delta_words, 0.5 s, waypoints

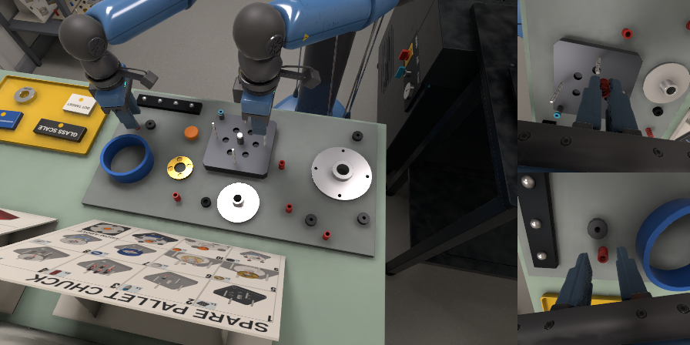R -308 602 461, 1 100 0, 7 0 -100, 32. L -4 533 384, 0 100 0, -18 0 -98, 12. Base. Camera 659, -1 89 46, 100 1 0

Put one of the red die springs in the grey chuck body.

R left 2 cw 1 L left 10 down 52 away 13 cw 2 close 12 B500500500
